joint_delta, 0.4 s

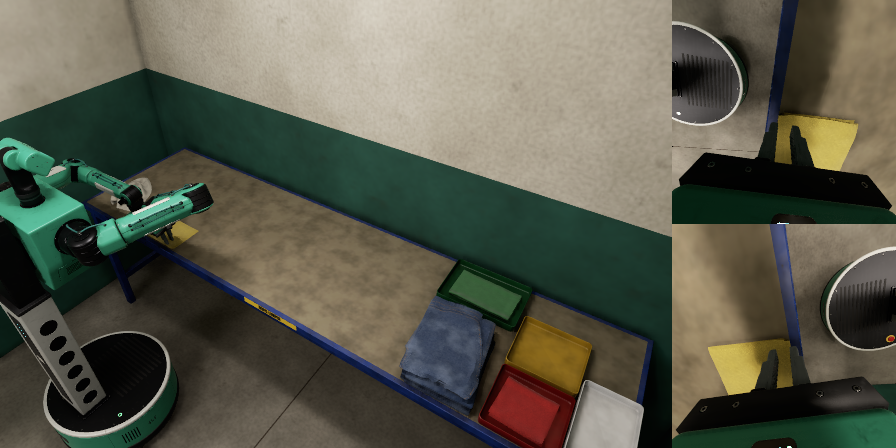R joints 99 25 -122 118 76 -63 6, 470 -79 60, 12 -1 -99, -99 0 -12, 18. L joints 71 31 -91 118 64 -88 -3, 470 73 59, 11 0 -99, 99 -1 11, 19. Torso joints 638. Base. Camera -439 -1634 1470, 64 44 -63, 56 -83 0

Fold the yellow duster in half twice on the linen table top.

R473486512411577505401496 L494477510411549513433495 B500500500
